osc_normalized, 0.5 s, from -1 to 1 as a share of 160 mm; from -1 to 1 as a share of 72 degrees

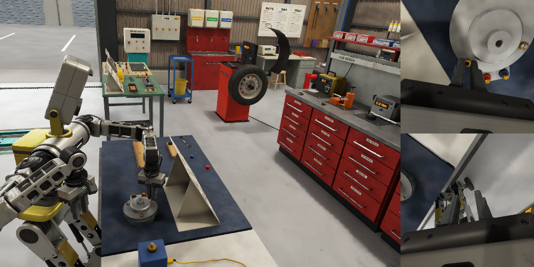R 263 -332 231, 0 0 -100, -35 -94 0, 29. L 438 -18 79, 0 0 -100, -98 20 0, 12. Base. Camera 657 -1073 886, -2 91 -41, 100 5 6

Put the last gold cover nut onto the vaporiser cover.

[0.000, 0.000, 0.000, 0.000, 0.000, 0.000, 0.46, 0.003, -0.001, -0.016, 0.000, 0.000, 0.000, 0.87, 0.000, 0.000, 0.000]
